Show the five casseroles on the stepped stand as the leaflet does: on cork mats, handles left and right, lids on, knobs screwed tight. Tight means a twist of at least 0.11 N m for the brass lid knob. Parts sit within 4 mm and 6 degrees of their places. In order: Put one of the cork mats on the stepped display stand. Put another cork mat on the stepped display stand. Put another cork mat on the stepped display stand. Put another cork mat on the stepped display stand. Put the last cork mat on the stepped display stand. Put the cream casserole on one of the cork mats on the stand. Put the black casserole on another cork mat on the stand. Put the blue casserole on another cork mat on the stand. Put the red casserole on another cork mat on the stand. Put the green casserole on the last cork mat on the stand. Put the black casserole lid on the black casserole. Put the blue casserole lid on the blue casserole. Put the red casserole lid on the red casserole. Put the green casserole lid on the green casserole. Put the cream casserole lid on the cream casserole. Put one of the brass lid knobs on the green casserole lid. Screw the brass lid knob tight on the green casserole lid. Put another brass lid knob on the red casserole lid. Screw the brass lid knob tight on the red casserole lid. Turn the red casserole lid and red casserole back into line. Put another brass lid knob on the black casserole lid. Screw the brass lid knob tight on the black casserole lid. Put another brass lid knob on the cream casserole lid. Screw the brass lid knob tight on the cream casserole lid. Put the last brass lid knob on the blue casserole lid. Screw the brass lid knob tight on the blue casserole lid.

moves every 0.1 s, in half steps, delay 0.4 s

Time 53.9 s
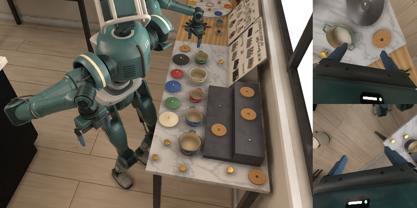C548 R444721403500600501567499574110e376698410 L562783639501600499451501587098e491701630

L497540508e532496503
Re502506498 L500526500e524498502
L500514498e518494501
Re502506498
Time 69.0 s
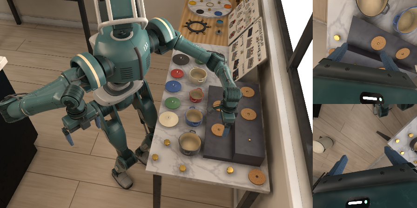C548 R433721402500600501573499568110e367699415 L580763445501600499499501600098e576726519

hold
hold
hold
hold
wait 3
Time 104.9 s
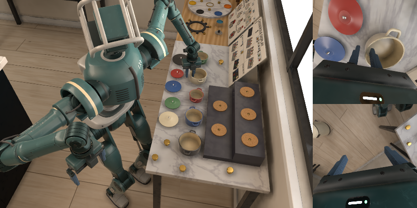C548 R445721364500600501562499579110e379701366 L552798569499600499598501519027e509685593

L500500500
L500502500500500500503
L500500500500500500473
hold
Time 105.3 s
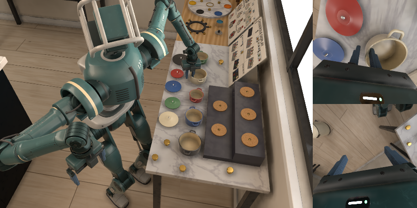C548 R445721364500600501562499579110e378700366 L552800569500600499598501519027e510687593

hold
hold
hold
hold
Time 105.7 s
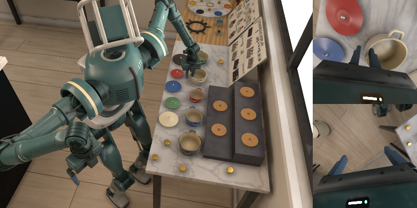C548 R445721364500600501562499579110e378700366 L552800569500600499598501519020e510687593

hold
hold
L500490500
L500474502
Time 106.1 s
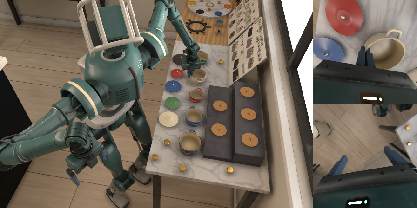C548 R445721364500600501562499579110e378700366 L552799569501600500598499519003e509687593

L502454500
L501436494
L507418485
L511412473500504498500
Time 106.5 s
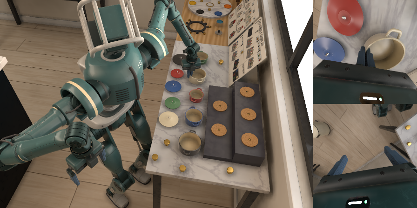C548 R445721365500600501562500579110e378700366 L551798569499600499598502519003e509687593

L515430450500506498500e488490498
Re500500500 L518452428500508498500e516506501
L524468417500510498500e540514501
L525478415500510498500e553522499
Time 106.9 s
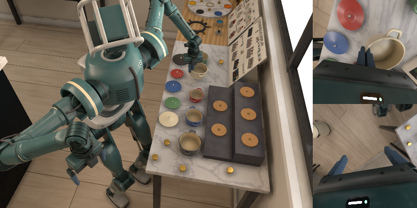C548 R445721365500600501562500579110e378700366 L552783567499600499598502518003e502681592

L527482411499512496500e561530496
L529484412498512498500
L528482409498510498500
L526482407500510498500
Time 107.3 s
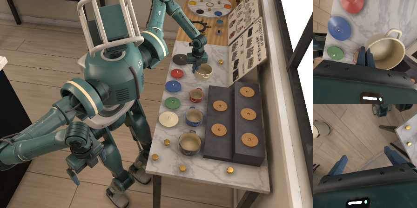C548 R445721364500600501562499579110e378700367 L556774551498600500599502512003e505681592

L524484407500510498500
L522488406498510498500
L522492408498510498500
L521494410498508498500
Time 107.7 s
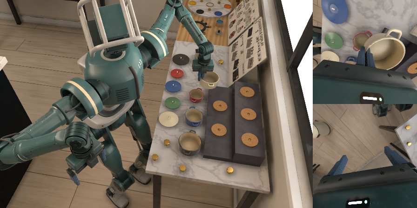C548 R445721365500600501562499579110e378699367 L562771532498600500600502504003e521689590

L517496410498506498500
L515496409499506496500
L515494411499506496500
L514494415500506498500
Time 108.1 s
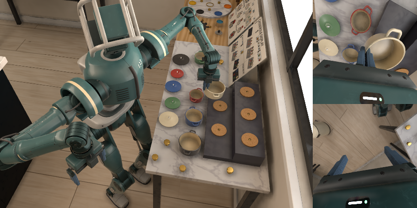C548 R445721365500600501562500579110e378699367 L567769512498600500600502496003e540700582

L516494416500506498500
L517494412498506498500
L516494405498506498500
L514494405498506498500e536518409
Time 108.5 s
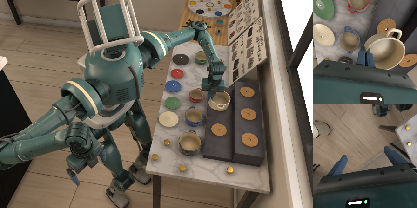C548 R445721364500600501562500579110e378699367 L571769492499600500600501492003e555713568

L515492413499506496500
L515492425499504496500
L509492445498504498500
L507494459
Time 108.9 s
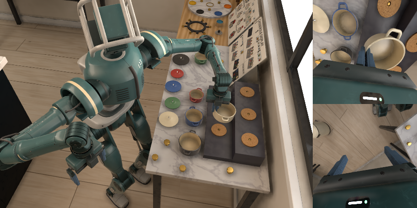C548 R445721365500600501562500579110e378699367 L574769472498600500599502488003e565721549

L504494474
L503496484
hold
hold
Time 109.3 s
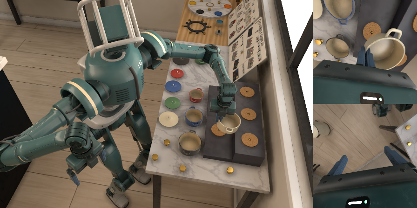C548 R445721364500600501562499579110e379701366 L577768458498600500599502484003e569723533

hold
L509494493
L522494488501500496500
L536494480
L545496475
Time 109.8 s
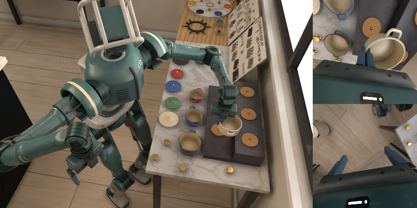C548 R445721364500600501562499579110e379701366 L577768455499600500599501485003e570724529

L551496472
L553496473
L549494472
L547494472
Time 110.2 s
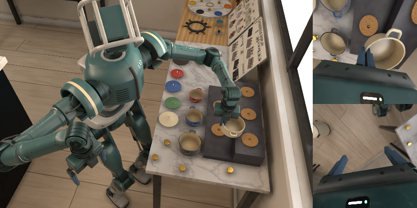C548 R445721364500600501562499579110e379701366 L582768452499600500599501484003e570723525

L549496476
L548498480
L533508485
L518516491
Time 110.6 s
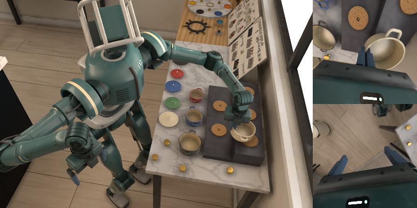C548 R445721364500600501562500579110e379701366 L593768446499600500599501484003e571722517

L509514497
L502506500
hold
L500496500
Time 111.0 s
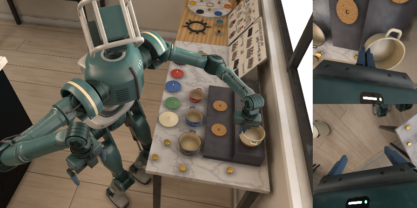C548 R445721364500600501562500579110e379701366 L602769441499600500599501484003e570721509

hold
hold
hold
hold
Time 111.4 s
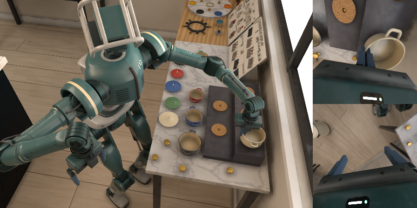C548 R445721364500600501562499579110e379701366 L603772441499600500599501485003e570722508

L500498502498498498500
L502502502498496498500
L501504504
L500504502
L502504500
L502504500
L500504502
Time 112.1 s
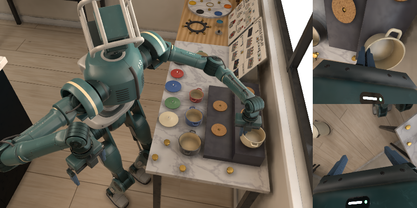C548 R445721364500600501562499579110e379701366 L604773442499600500599501486003e570723508

L500506502
hold
hold
hold
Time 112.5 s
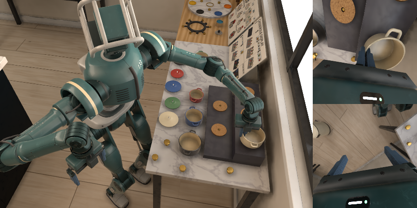C548 R445721364500600501562499579110e379701366 L604774442500600499599500486003e570723509

L500500502
L500498502
L498496502
L496498501
L494500501
L494502499
hold
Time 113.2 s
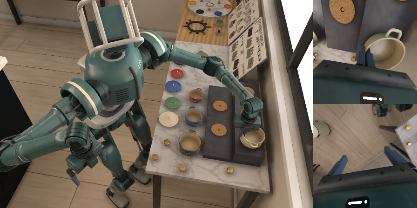C548 R445721364500600501562499579110e379701366 L604775442501600499599499486003e570724509

L498502500
hold
hold
L498504500501500504523
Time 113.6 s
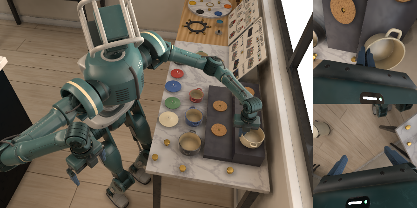C548 R445721364500600501562499579110e379701366 L603775442501600499599499486003e570724510

hold
hold
L500500500
hold
hold
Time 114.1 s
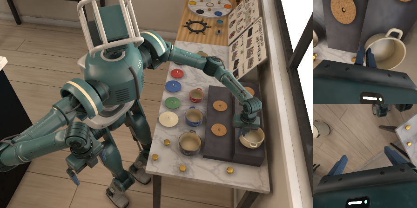C548 R445721364500600501562499579110e379701366 L603775442500600500599500487013e570724509

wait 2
L500486500e504488503
L498472500e505482505
L494456501
L486448502
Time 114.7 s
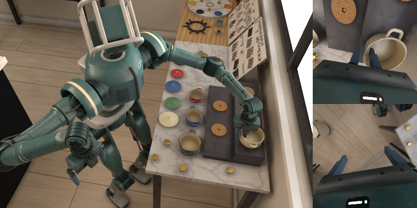C548 R445721364500600501562499579110e379701366 L603776442500600500599500486026e570724509

L457454501500502500500
L427470502500504500500
L412488503500504500500
L408500505500504502500
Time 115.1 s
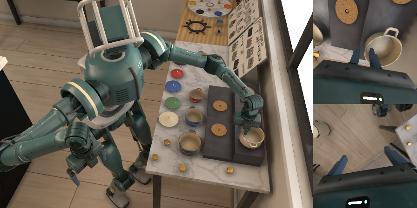C548 R445721364500600501562499579110e379701366 L602768442500600500599500487026e570721510

L408502505500504502500
L408502507500504502500
L410508507500504502500e498508510
L407516509502506502500
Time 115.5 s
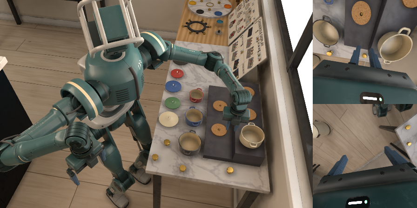C548 R445721364500600501562499579110e379701366 L586763443500600500599500484026e571721514

L407524509502506500500
L411528509500506500500
L411532511500508502500
L413534512500508502500
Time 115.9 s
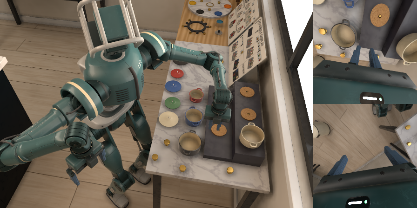C548 R445721364500600501562499579110e379701366 L566764444500600499598500481026e571723518

L415538510500506502500
L422542507500506500500
L445552503
L467560501500504502500
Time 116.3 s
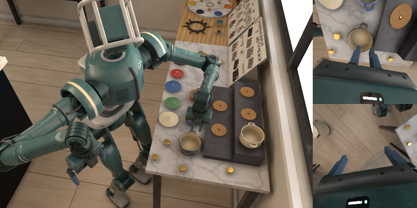C548 R445721364500600501562499579110e379701366 L546770446500600499597500475026e569728517

L487554502
L498540502500500500500
L500524502
L500512500
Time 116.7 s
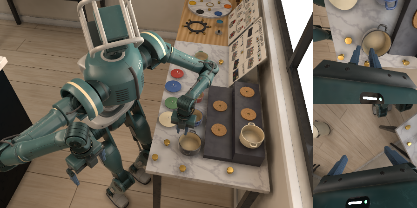C548 R445721364500600501562499579110e379701366 L532781447500600499596500472026e567735514

L500504500
hold
L500500500
hold
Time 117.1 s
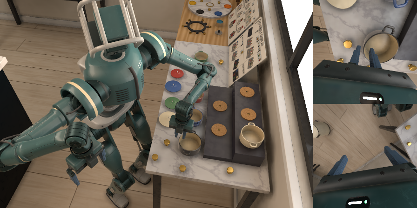C548 R445721364500600501562499579110e379701366 L531789448500600499596500471026e565739515

hold
L500510500
L500520500
L498528502
L496530501
L496530501
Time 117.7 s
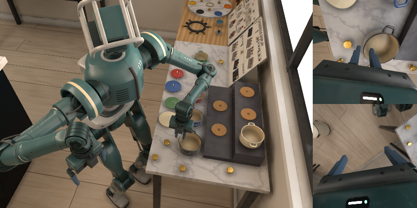C548 R445721364500600501562499579110e379701366 L531789448500600499596500471026e565739515

L496528499
L498520500
L500510500
hold
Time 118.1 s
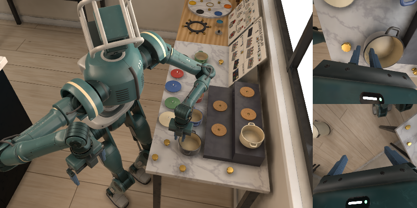C548 R445721364500600501562499579110e379701366 L530795448500600499596500471026e564742516

hold
hold
L500500498500500500474
hold
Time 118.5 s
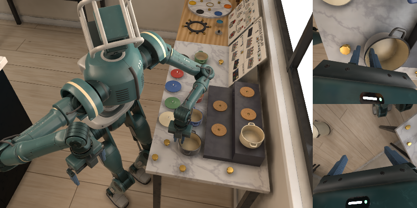C548 R445721364500600501562499579110e379701366 L530799448500600499596500471026e563744516

L500500500
hold
hold
hold
hold
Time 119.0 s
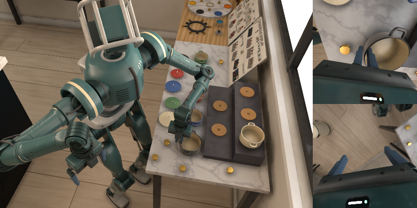C548 R445721364500600501562499579110e379701366 L530799448500600499596500471009e563744516

hold
L498488502
L496472501
L503450496
L505432497
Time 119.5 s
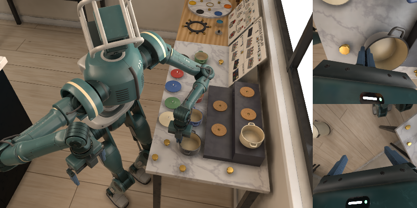C548 R445721364500600501562499579110e379701366 L530799448501600499596499471003e563744516

L506412499e516460491
Re498494502 L511406506e519454495
L524420524498498498500e519458519
L537442543500496498500e514466549
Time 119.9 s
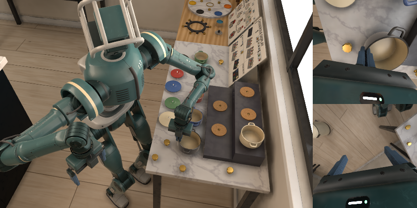C548 R445721364500600501562499579110e379701366 L530794448498600500596502472003e564742516

Re498496502 L551462555500494498500e508470572
L558480565498494498500e501472587
L560490565499492496500e497474591
L560490563501492496500e490470585
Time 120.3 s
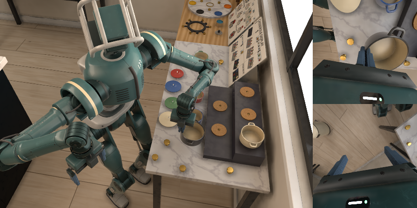C548 R445721364500600501562499579110e378701366 L532776450498600500596502472003e567734517

Re498494502 L564488564500494498500e484468584
L566486566500494498500e480464584
L566484564501492494500
L565484562501492494500
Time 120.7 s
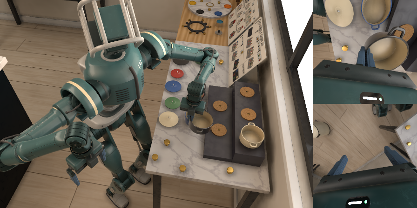C548 R445721364500600501562499579110e379701366 L544771464498600499597502477003e568728535

L566484556501494496500
L571484549501494496500
L578488530
L583490510
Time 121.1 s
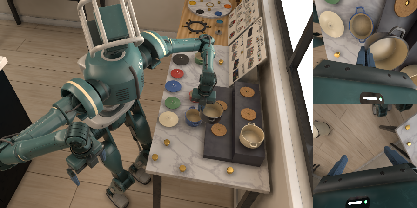C548 R445721364500600501562499579110e378700367 L559769478498600500598502482003e563720553

L588492495
L589492487
L590492485
L590492483
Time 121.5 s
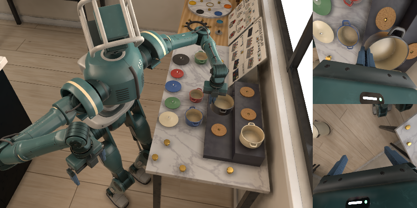C548 R445721365500600501562499579110e378700367 L574767488499600500599501486003e559716561

L582498484
L569504485
L544512491
L523518494e504502489
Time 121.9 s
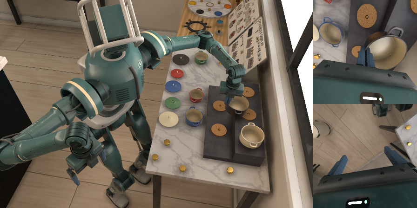C548 R445721364500600501562499579110e378700367 L594767486498600500599502485003e563718554

L509516497e500500498
L502508498
hold
hold
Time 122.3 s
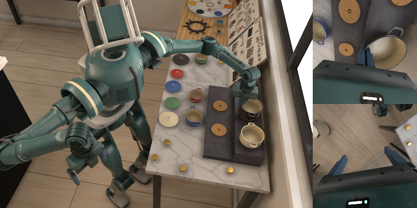C548 R445721364500600501562500579110e378700367 L608769484499600500599501486003e566720545

hold
L496494497
L494494497
L496498497
